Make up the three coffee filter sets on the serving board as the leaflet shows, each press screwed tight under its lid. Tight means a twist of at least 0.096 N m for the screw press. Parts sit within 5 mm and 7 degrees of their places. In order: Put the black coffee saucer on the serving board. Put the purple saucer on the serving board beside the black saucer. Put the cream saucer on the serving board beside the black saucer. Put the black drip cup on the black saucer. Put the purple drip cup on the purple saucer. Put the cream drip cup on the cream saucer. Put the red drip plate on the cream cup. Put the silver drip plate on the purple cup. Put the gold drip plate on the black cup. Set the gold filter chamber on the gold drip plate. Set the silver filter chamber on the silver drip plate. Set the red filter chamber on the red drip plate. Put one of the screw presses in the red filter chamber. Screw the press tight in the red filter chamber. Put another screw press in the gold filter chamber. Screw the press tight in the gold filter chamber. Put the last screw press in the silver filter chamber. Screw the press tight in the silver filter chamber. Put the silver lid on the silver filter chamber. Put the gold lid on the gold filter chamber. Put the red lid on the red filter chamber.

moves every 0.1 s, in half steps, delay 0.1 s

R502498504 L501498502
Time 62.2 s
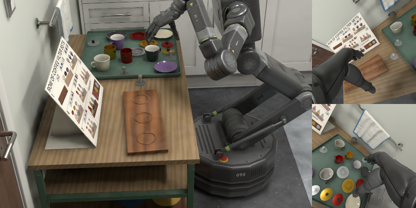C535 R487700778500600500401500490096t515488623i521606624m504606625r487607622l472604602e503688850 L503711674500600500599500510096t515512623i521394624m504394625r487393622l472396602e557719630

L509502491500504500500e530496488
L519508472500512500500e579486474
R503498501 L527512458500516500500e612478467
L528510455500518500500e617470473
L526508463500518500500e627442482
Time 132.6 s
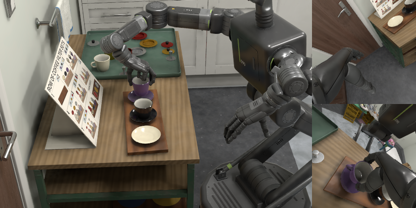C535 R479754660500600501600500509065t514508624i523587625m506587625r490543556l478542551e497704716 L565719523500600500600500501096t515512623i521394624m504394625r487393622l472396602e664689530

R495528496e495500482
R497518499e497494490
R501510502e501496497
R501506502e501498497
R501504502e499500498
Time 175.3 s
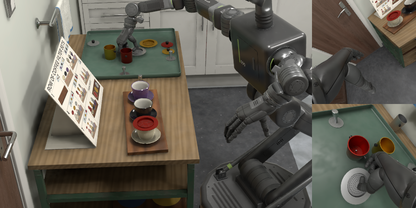C535 R462778770530595498416526452016t517525607i517568608m507544574r490540566l479539560e540709773 L565719524500600500600500501096t515512623i521394624m504394625r487393622l472396602e664690530

Rt500502500i500498500
Rt500505500i500496501
Ri500496501
Ri500495500
Ri501495500
Rt501502500i501495500
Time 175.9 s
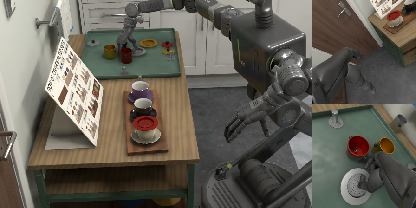C535 R462778769530595498416525452008t517530607i518563608m507544574r490540566l479539560e540709773 L565719524500600500600500502096t515512623i521394624m504394625r487393622l472396602e664690530

Rt500502500i500495500
Rt500503500i500495500
Rt500501500i500497500
Rt500501499i500498499l500500499
Rt501502498i501497498m500500497r500500498l500500497
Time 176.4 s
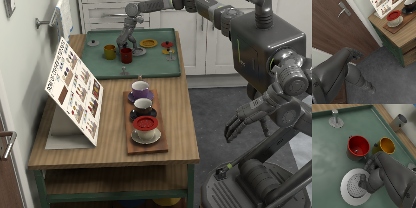C535 R462778769530595498416526452005t518532607i518559608m507544574r490540566l479539560e540709773 L565719524500600500600500501096t515512623i521394624m504394625r487393622l472396602e664690530

Rr500500497l501500497
Rt500504498i501496498m500500497
Rm500500497r500500497l501501498
Rm500500497r500500497l500500498
Rm500500497l500500498
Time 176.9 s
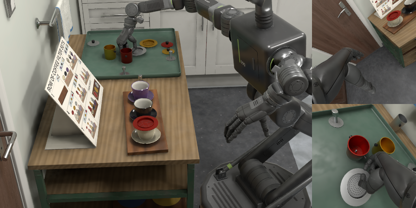C535 R462778769530595498416526452004t518533606i519559608m507544569r491540562l479540556e540709773 L565719524500600500600500501096t515512623i521394624m504394625r487393622l472396602e664690530

R503488501m500500497r500500497l500500498
R505466502
R504434498500502500500t499502499m500500497r499501498l500501498
R501406490i500497499m500500499r499502500l500501499
R499390482502504499500t500501499m500500501l500501500
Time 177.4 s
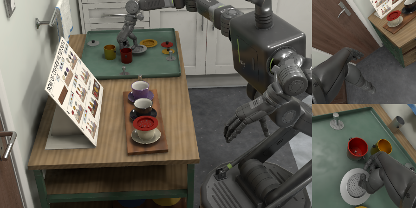C535 R463768769531595498416526453004t518533607i518559607m507544565r490540559l479540553e543708774 L565719524500600500600500501096t515512623i521394624m504394625r487393622l472396602e664690530

R501384472501504497500r500501501l500500501
R504388457501504497500m500500502
R506396440501504497500t500502498
R508406421i501497499
R508418409501504497500t500503498i501496499m500500499
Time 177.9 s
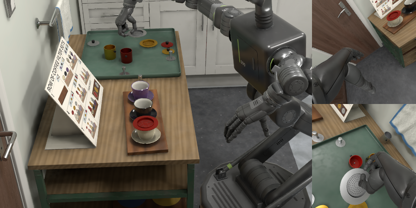C535 R464743758531595498414527456004t518533607i518559608m507544567r490541560l478540554e543707774 L565719524500600500600500502096t515512623i521394624m504394625r487393622l472396602e664690530

R505430400r500501499l500500499
R503440392500504496500m500501498r500501498
R502456385i500496498m500501498l500501499
R504472380501504497500
R509486377501504497500e467488481
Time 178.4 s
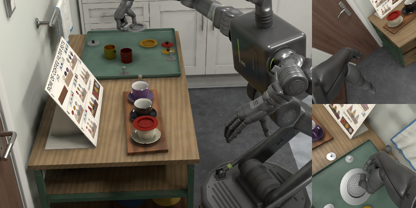C535 R465731735533594497414529458004t518533607i518558608m507545565r490542558l478541553e537705771 L565719524500600500600500501096t515512623i521394624m504394625r487393622l472396602e664690530

R513494377e467486481
R514502379499504498500e466486480
R509510382499504498500
R506516381499504498500
R505518379499504498500
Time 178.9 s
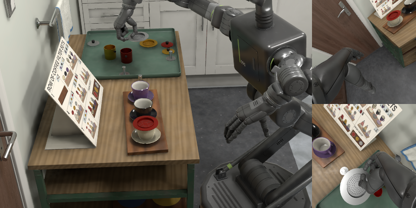C535 R467731706534594497413531461004t518533607i518558608m507545565r490542558l478541553e527702764 L565719524500600500600500501096t515512623i521394624m504394625r487393622l472396602e664690530

R508524380t500502499i501497499
R506528385499504498500m500499502r500500501l501499501
R505536391501504497500r500499502e450494450
R504544393m500499502l501499502e448494442
R505548400499504498500t500502498i500498499
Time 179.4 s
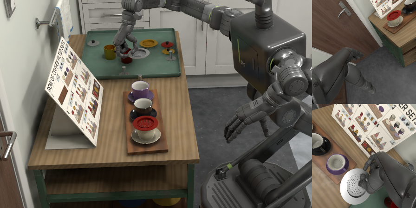C535 R468738679536593496413532464004t518533607i519558608m507544566r490542559l479540553e515701752 L565719524500600500600500501096t515512623i521394624m504394625r487393622l472396602e664690530

R509552411
R508550434499504498500
R509548457
R506536477
R503518489
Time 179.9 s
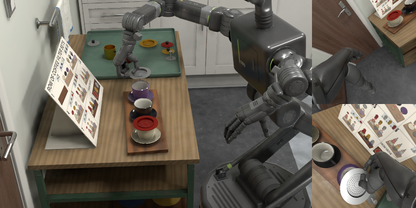C535 R470750661537593495412534466003t518533607i518558608m507544567r490541560l479540554e508704743 L565719523500600500600500501096t515512623i521394624m504394625r487393622l472396602e664690530

hold
R501498502
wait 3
R502498504
hold
R500498504
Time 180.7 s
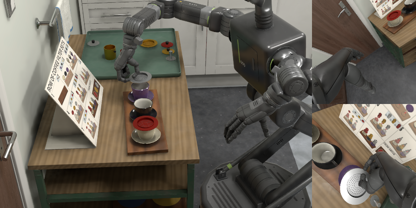C535 R470752661537593495412533466003t518533607i518558608m507544567r490541560l479540554e508704743 L565719523500600500600500501096t515512623i521394624m504394625r487393622l472396602e664690530

hold
hold
hold
R502516492499500503500
R502532483498500508500
R500538479498500508500
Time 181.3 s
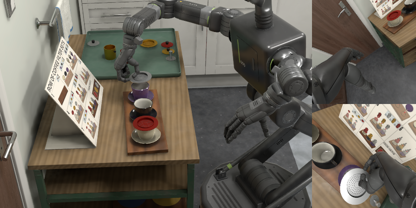C535 R470753660536593495412532466003t518533607i518558608m507544567r490541560l479540554e508705743 L565719523500600500600500501096t515512623i521394624m504394625r487393622l472396602e664690530

R499528485
R498516492499500503500
R501510497
R501504502
hold
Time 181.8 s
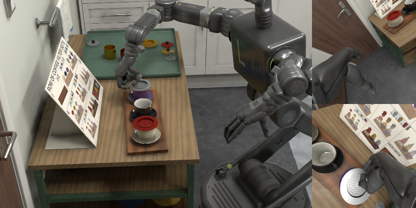C535 R470759657533594494411529466003t518533607i518559608m507544567r490541560l479540554e507707742 L565719523500600500600500501096t515512623i521394624m504394625r487393622l472396602e664690530

R501502502
hold
Ri501497499
R501498502t500502498i501496498l500500499
R503492501t500503498m500501499r500501499l500501499
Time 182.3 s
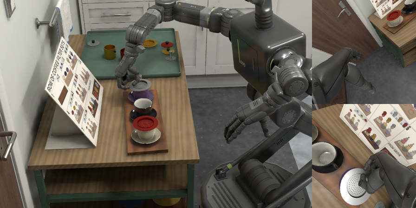C535 R470759657533594494411529466003t518533606i519559608m507544567r490541560l479540554e507707742 L565719523500600500600500501096t515512623i521394624m504394625r487393622l472396602e664690530

R503488501499500503500m500501498r500501498l500501498e502490504
R501488502497500506500t499502499i500497499
R499494503t499501499m500500501r499500500l501500500
R499500503r500499501l500499501
R500506500r500499502l500499502
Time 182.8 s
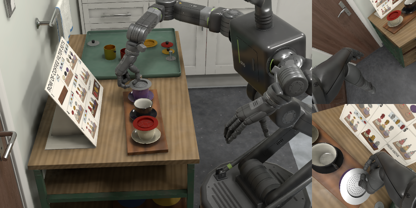C535 R470757657530595493410526465004t518533607i518558608m507544566r490542558l479541553e507706743 L565719523500600500600500501096t515512623i521394624m504394625r487393622l472396602e664690530

R501506502m500500501
R501504502
hold
hold
hold
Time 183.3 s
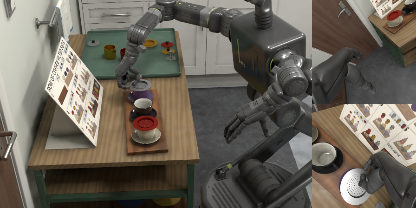C535 R470759657530595493410526465004t518533607i518558608m507544567r490541560l478540555e507707743 L565719523500600500600500502096t515512623i521394624m504394625r487393622l472396602e664690530

Ri500499499
R499500503500502500500t500500501i500499500
R500498504t500499500i500501500
R500498504500500500500t500498500i500502500
R501498502t500497500i500503500
R500494500t500496500i500504500
R501474502t500492501i499509500m500499503r500500502l500500502
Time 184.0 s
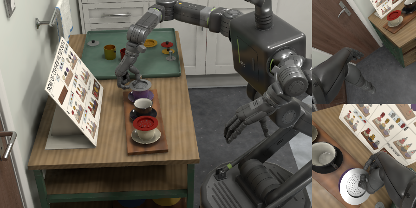C535 R470759657530595493410526466007t518530607i518561608m507544567r490541560l478540555e508707743 L565719523500600500600500501096t515512623i521394624m504394625r487393622l472396602e664690530

R501450511500498500500t500495501m500499505r500499503
R505432538500496500500t499497500m500500505r500498503
R506432570500494500500t499500499m500500504r500499503l500500502
R508444600500494500500
R510462615500494500500r500500502e566492576
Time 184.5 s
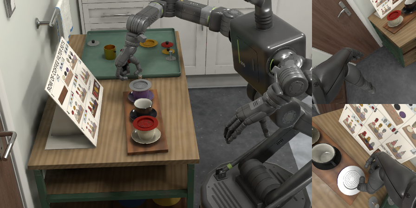C535 R470746665530595493411526463017t517525607i517569608m507544573r490540564l478540557e513704751 L565719523500600500600500501096t515512623i521394624m504394625r487393622l472396602e664690530

R509476622500494500500r500500502l501500501
R510484620500494500500
R509494622502494499500
R506500626502494499500l500499501
R505504627500494500500
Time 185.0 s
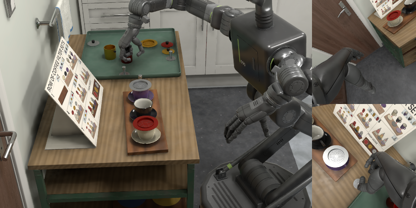C535 R473742694530595495412526459017t517525607i517569608m507543574r490540566l479540559e531705767 L565719524500600500600500501096t515512623i521394624m504394625r487393622l472396602e664690530

R504508625500492500500
R506510626500492500500
R509512627502494499500
R508512625502494499500
R506512629502494499500
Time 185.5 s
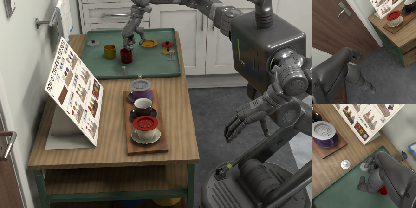C535 R474745725530595497415526454017t517525607i517569608m507543574r490540566l478539559e548707776 L565719524500600500600500501096t515512623i521394624m504394625r487393622l472396602e664690530

R504514625500494500500e541508517
R505518622500494500500e531508511
R504522618500492500500e523510508
R506526617502492499500
R507532614503494501500
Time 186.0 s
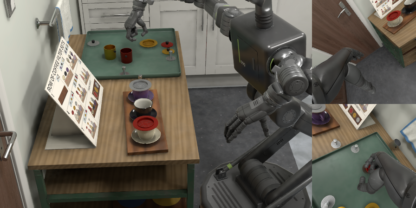C535 R476750757531595498418526449017t517525607i517569608m507543574r490540566l478539559e555709778 L565719524500600500600500501096t515512623i521394624m504394625r487393622l472396602e664690530

R506538613503494501500
R504544609500494500500
R501548604500494500500
R504554591502494499500
R506556574503494501500
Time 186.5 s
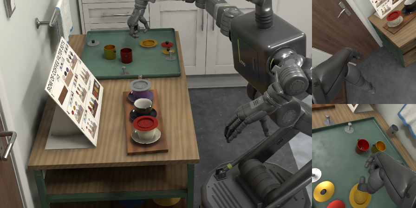C535 R477759781531595499420525446017t517525607i517569608m507543574r490540566l478539559e553708778 L565719524500600500600500501096t515512623i521394624m504394625r487393622l472396602e664690530

R505556552
R501550531501496502500
R500532513
R499512503
R499500498
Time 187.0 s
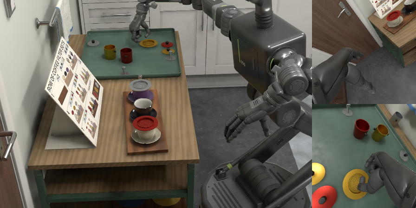C535 R478771791531595501422526443017t517525607i517569608m507543574r490540566l478539559e550709777 L565719524500600500600500501096t515512623i521394624m504394625r487393622l472396602e664690530

hold
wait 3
R498498496
R499498494
hold
hold
